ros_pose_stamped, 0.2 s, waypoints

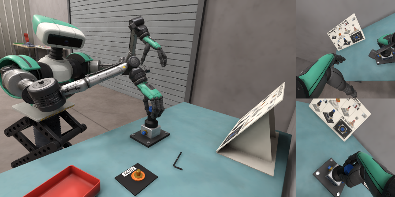R 675 -95 112, 0 -1 -100, 98 -19 0, 27, tips 19 27 124, 19 69 125, 3 69 125, -12 65 122, -27 67 109. L 597 118 296, 0 0 -100, -100 0 0, 96, tips 15 12 123, 21 -106 124, 4 -106 125, -13 -107 122, -28 -104 102. Camera 849 -762 399, -27 91 -31, 95 31 7
right_pose: {position: {x: 0.6749, y: -0.0945, z: 0.1118}, orientation: {x: 0.770, y: 0.638, z: -0.002, w: 0.002}}
right_gripper: {position: 0.0271}
right_thumb: {thumb_x: 0.0188, thumb_y: 0.0273, thumb_z: 0.1239}
right_index: {index_x: 0.0194, index_y: 0.0694, index_z: 0.1252}
right_middle: {middle_x: 0.0033, middle_y: 0.0693, middle_z: 0.1248}
right_ring: {ring_x: -0.0125, ring_y: 0.0654, ring_z: 0.1218}
right_little: {little_x: -0.0275, little_y: 0.0671, little_z: 0.1093}
left_pose: {position: {x: 0.5972, y: 0.1179, z: 0.2965}, orientation: {x: 0.707, y: -0.707, z: 0.000, w: 0.000}}
left_gripper: {position: 0.0960}
left_thumb: {thumb_x: 0.0151, thumb_y: 0.0120, thumb_z: 0.1231}
left_index: {index_x: 0.0211, index_y: -0.1057, index_z: 0.1242}
left_middle: {middle_x: 0.0040, middle_y: -0.1062, middle_z: 0.1253}
left_ring: {ring_x: -0.0126, ring_y: -0.1069, ring_z: 0.1215}
left_little: {little_x: -0.0281, little_y: -0.1044, little_z: 0.1022}

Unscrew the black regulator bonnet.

right_pose: {position: {x: 0.6754, y: -0.0941, z: 0.1112}, orientation: {x: 0.764, y: 0.645, z: -0.002, w: 0.001}}
right_gripper: {position: 0.0130}
right_thumb: {thumb_x: 0.0098, thumb_y: 0.0562, thumb_z: 0.1114}
right_index: {index_x: 0.0205, index_y: 0.0499, index_z: 0.1187}
right_middle: {middle_x: 0.0049, middle_y: 0.0590, middle_z: 0.1211}
right_ring: {ring_x: -0.0125, ring_y: 0.0653, ring_z: 0.1218}
right_little: {little_x: -0.0271, little_y: 0.0670, little_z: 0.1093}
left_pose: {position: {x: 0.5977, y: 0.1179, z: 0.2963}, orientation: {x: 0.707, y: -0.707, z: 0.000, w: 0.000}}
